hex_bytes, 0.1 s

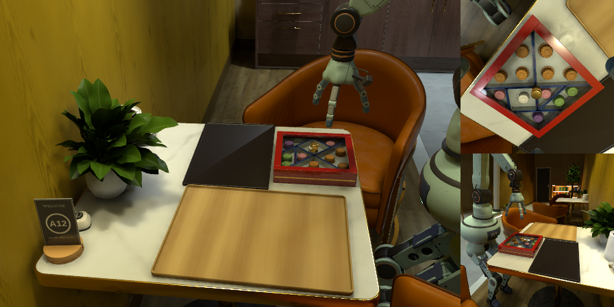R 283 575 1214, -1 100 0, -100 -1 -9, 142, tips 0 -82 147, 71 41 147, -71 41 146. Base. Camera 1538, -1 50 86, 100 2 0

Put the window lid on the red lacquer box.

8357E17B4800800800000800800800800800800800800800800800800
